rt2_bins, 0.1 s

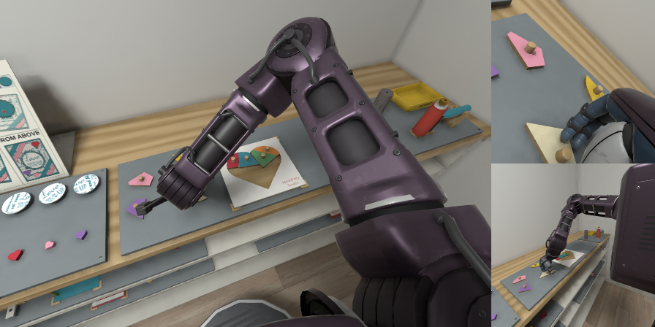R 443 2 34, 1 0 -100, 100 -4 1, 25, tips 12 21 104, 20 58 106, 5 58 105, -8 34 56, -17 32 50. Base. Head -22 52. Camera 121 -29 525, 57 -23 -79, -37 -93 0

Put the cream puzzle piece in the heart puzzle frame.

0 128 128 128 128 128 128 194 128 131 128 128 123 128 128 124 128 128 128 128 128 128 128 128 128 128 128 128
